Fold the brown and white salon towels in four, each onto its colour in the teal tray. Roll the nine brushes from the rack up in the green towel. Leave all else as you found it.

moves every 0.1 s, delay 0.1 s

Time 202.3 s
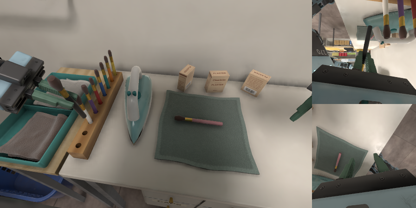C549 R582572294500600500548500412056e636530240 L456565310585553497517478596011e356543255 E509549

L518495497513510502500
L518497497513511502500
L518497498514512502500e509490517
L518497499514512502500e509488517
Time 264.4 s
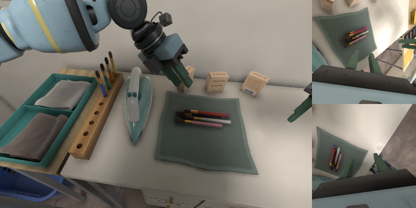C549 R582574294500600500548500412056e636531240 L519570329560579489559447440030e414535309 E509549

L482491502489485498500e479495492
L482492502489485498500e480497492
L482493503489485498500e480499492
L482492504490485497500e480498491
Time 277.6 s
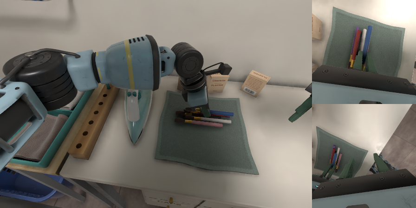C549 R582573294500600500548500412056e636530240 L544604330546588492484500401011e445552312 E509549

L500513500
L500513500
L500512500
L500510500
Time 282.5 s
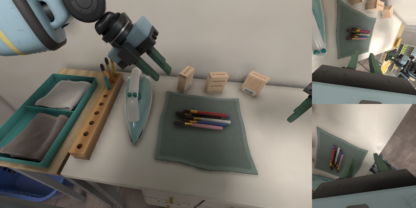C549 R582574294500600500548500412056e636531240 L505564331568573494572432485030e398538304 E509549

L480498504489485498500
L480499505489486498500
L480499507489487497500
L479500511488488496500
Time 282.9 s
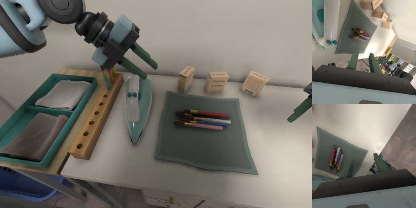C549 R582574294500600500548500412056e636531240 L496563333571570499570429513030e390538299 E509549

L477500515488488496500
L476500518488488497500
L476500520489488497500
L476501521489488496500
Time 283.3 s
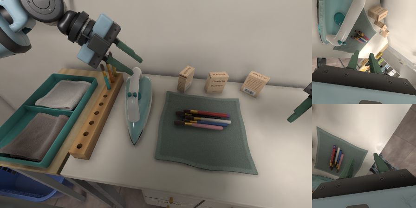C549 R582574294500600500548500412056e636531240 L487563339575566500561430538030e384541295 E509549

L475501522489488496500e492502494
Re500500500 L475501523488488497500e494500495
L475501523488488497500e496501496
L475500522489488496500
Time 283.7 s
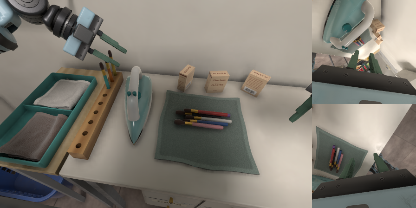C549 R582573294500600500548500412056e636530240 L476562348578562503549436560030e380541292 E509549

L475504521489488497500
L475503519489488497500
L475502516489488496500
L475503513489488496500
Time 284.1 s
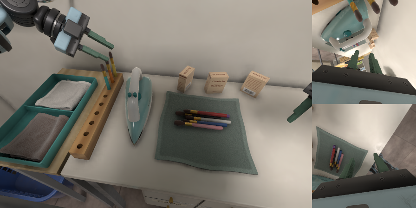C549 R582574294500600500548500413056e636530240 L465564358580559507533446577030e379543291 E509549

L476504510488488496500
L476506507488490496500
L475508505488491495500
L474512504488492495500
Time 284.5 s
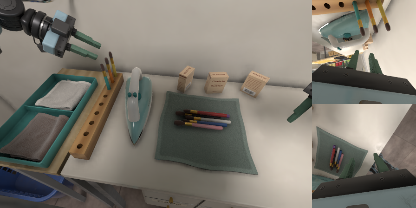C549 R582574294500600500548500412056e636530240 L454566363582556510516460590030e376545288 E509549

L476515504488492495500
L482518503488492494500e495505495
L488520502488492494500
L494523501490493496500
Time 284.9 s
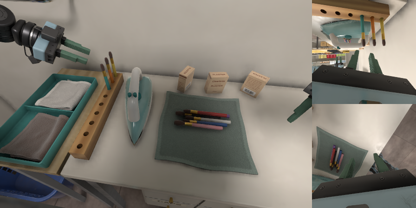C549 R582574294500600500548500413056e636530240 L445572364585551511502476597030e373547285 E509549

L500526500492495497500
L505531500492496498500
L507532500493496498500
L508528499493496498500
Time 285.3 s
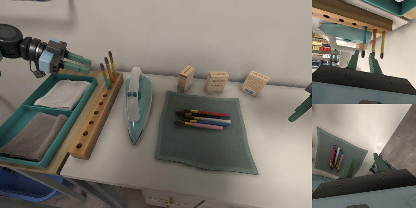C549 R582573294500600500548500412056e636530240 L444583365587548511492490599030e373551285 E509549

L509522500493496498500
L509515500496497499500
L509511500
L509508500500500500500
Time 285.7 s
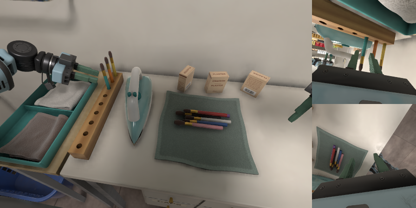C549 R582573294500600500548500412056e636530240 L448593364588547512487500599030e375555286 E509549

L510507501
L510506501
L510504501
L507502501
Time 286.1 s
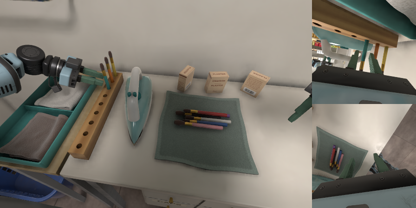C549 R582573294500600500548500412056e636530240 L452596365588547512487500599030e376557287 E509549

hold
hold
hold
hold
L505501501
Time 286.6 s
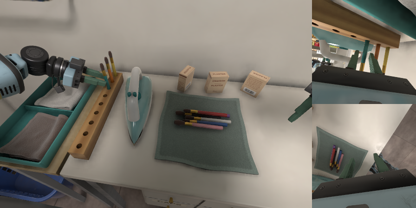C549 R582573294500600500548500412056e636530240 L453596365588547512487500599030e377557288 E509549

L509501502
L508501501
hold
hold
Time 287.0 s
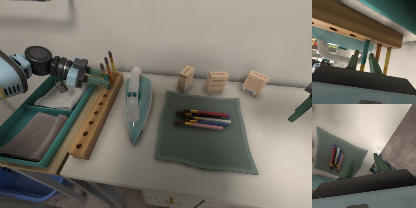C549 R582573294500600500548500412056e636530240 L456597365588547512487500599030e378558289 E509549

hold
hold
L500500500500500500491
hold
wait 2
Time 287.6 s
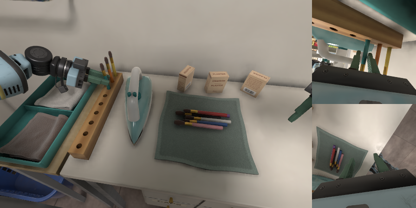C549 R582573294500600500548500412056e636530240 L456597365588547512487500599021e378558289 E509549

L500500500500500500491
hold
L500500500500500500494
hold
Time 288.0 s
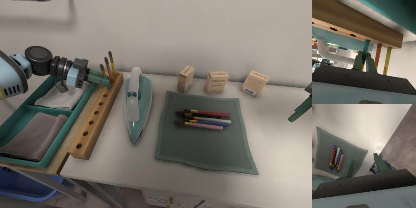C549 R582573294500600500548500412056e636530240 L456597365588547512487500599012e378558289 E509549

hold
hold
L500496500
L500491500
L500486500
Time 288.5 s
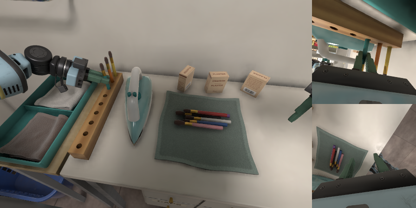C549 R582573294500600500548500412056e636530240 L456596365588547512487500599011e378558289 E509549

L500485500
L500484500
L500483500
L500481500
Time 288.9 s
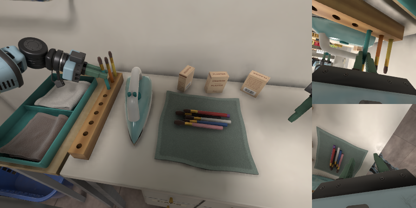C549 R582573294500600500548500412056e636530240 L456589365588547512487500599011e377555288 E509549

L501479500
L503475500504503502500
L507472498509505504500
L513468495511507505500
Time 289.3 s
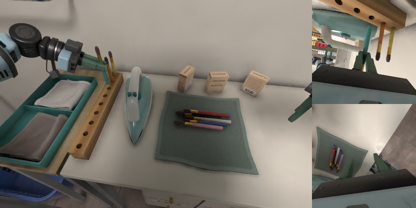C549 R582573294500600500548500412056e636530240 L457579365587548511490495599011e377552289 E509549

L517467493511507505500
L520471492511507505500
L520479492511507505500
L519488491511509504500e505491505
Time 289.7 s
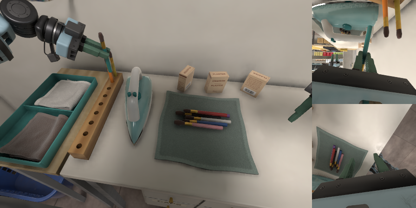C549 R582573294500600500548500412056e636530240 L464566362584553511501478598011e378546290 E509549

L517494489512511503500
L516497487513513503500
L516498485513513504500
L516498484513513504500
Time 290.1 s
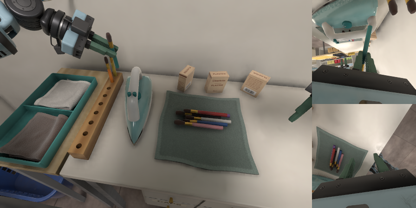C549 R582573294500600500548500412056e636530240 L472563357583555507519461590011e380544292 E509549

L516497483514513504500
L516498482513513504500
L516499481513513504500
L516499481513513503500
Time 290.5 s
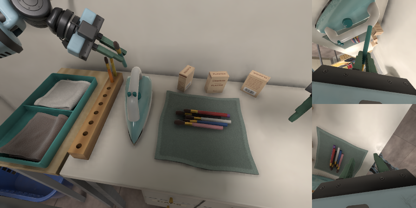C549 R582573294500600500548500412056e636530240 L479562349581559503538446575011e381543293 E509549

L516499481513513503500
L516499481513512504500e504494503
L516499482513512504500e505493504
L516498484513513504500e507494505
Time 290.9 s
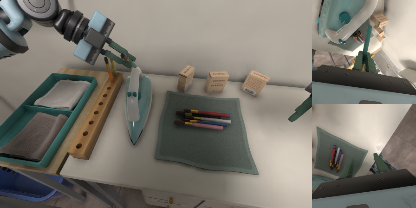C549 R582573294500600500548500412056e636530240 L486562341577563500553435554011e383542294 E509549

L516499485513513504500
L517498487513513503500
L516503488513513504500
L517501491514513504500
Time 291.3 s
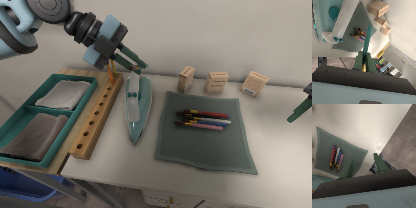C549 R582574294500600500548500412056e636530240 L493563335574567498565430529011e387541297 E509549

L517500494513513503500
L517500496512513503500
L517501497511514502500
L517503496511515502500
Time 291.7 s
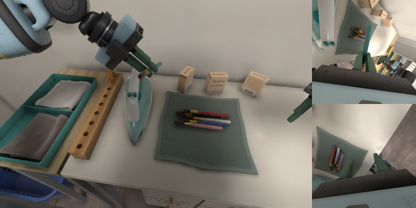C549 R582574294500600500548500412056e636530240 L500563332570571497571430501011e393540301 E509549

L517505497511515502500e517498509
L517505497511515502500
L516506496511516502500
L516507497510516503500
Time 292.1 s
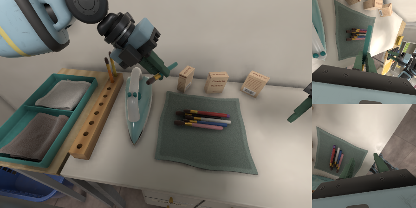C549 R582574294500600500548500412056e636530240 L508565330567574493570434473011e400540305 E509549

L517508498510515503500
L517509498511515502500
L517510497511515502500
L516511497511515502500
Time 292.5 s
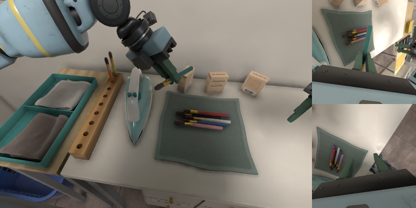C549 R582574294500600500548500412056e636530240 L515569329562578490563443447011e409541308 E509549

L517512498511515502500
L517512499511515502500e519500505
L516512499511515502500e519499505
L515512499511515502500e519501504
